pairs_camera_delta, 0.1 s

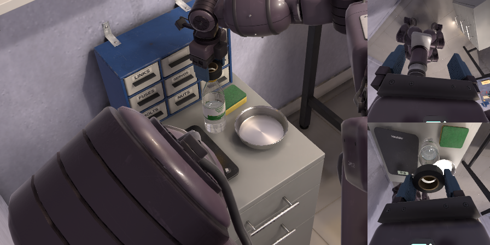R 69 -144 1350, 10 66 74, 59 -64 49, 61. L 18 207 761, 10 66 75, 20 -75 63, 94. Camera 1759, -10 -66 -75

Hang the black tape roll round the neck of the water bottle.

R: grip=-11 | L: position x=+0 y=+0 z=+0
